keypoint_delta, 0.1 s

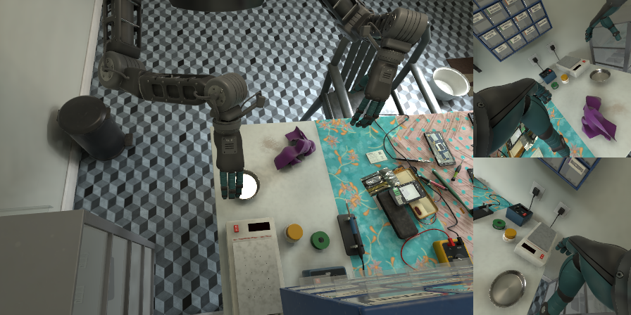R 34 652 254, 0 100 0, 10 0 -99, 96, tips 15 -27 114, 21 119 115, 4 121 116, -13 122 112. L 389 615 449, -12 99 -3, 15 4 99, 96, tips 15 12 123, 21 -106 124, 4 -106 125, -13 -107 122. Base. Camera 859, 6 91 40, 100 -7 0

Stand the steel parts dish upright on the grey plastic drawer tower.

R525541506493500498509500500t500499500i500500500m500501500r500500500 L495521513500500498484495501
